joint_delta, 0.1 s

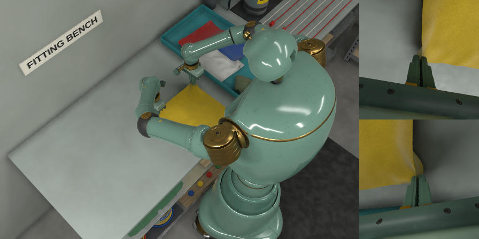R joints 71 18 -98 62 103 -82 -19, 527 -129 806, -11 0 -99, 99 0 -11, 2. L joints 69 16 -97 59 102 -83 -21, 531 121 801, -11 0 -99, -99 2 11, 2. Torso joints 396. Base. Camera -161 704 2330, 34 -36 -87, -72 -69 1

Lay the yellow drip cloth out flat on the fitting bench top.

R495484505457480520476502 L499484505454484516476502 B500500500
